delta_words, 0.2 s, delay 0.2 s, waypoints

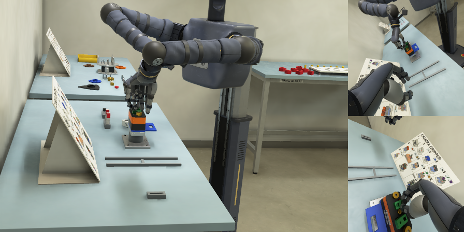R -114 480 1850, -3 100 2, -62 0 -78, 9, tips 14 34 124, 24 57 125, 6 58 126, -10 42 56, -22 42 51. L -60 403 1538, 0 100 0, 30 0 -96, 26, tips 14 -26 124, 24 -67 125, 6 -67 125, -10 -40 66, -22 -39 60. Base. Camera 1490, 2 27 96, 100 -8 0

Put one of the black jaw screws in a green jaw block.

R right 2 up 1 near 2 cw 30 close 9t503512496i499494498m499495498r500499501l501499501 L down 1 cw 1 open 1t500500500i500500500m500500500r500499499l500500500 B500500500
